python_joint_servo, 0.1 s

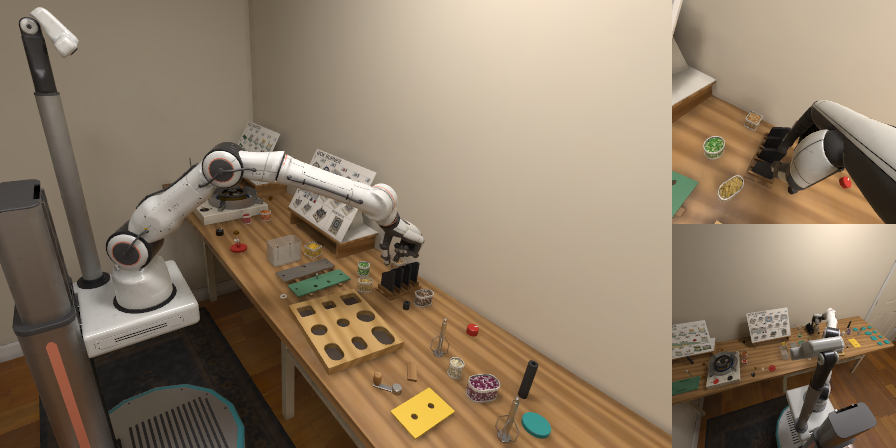R joints 33 41 66 21 55 -61, 768 -323 142, 4 17 -98, 100 -4 3, 7, tips 22 46 176, 22 87 178, 9 62 105, -14 57 93, -30 56 84. Torso joints 530. Base. Camera -27 -1089 748, 53 74 -41, 82 -57 5
arm.servo_j([0.574, 0.722, 1.147, 0.370, 0.957, -1.070])
arm.gripper.move(0.007)
arm.move_thumb(0.022, 0.046, 0.176)
arm.move_index(0.022, 0.087, 0.178)
arm.move_middle(0.009, 0.062, 0.105)
arm.move_ring(-0.014, 0.057, 0.093)
arm.move_little(-0.030, 0.056, 0.084)
torso.move(0.530)
base.move(0.000, 0.000, 0.000)

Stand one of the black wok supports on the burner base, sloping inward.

arm.servo_j([0.574, 0.729, 1.163, 0.390, 0.936, -1.082])
arm.move_index(0.022, 0.086, 0.177)
arm.move_middle(0.009, 0.062, 0.104)
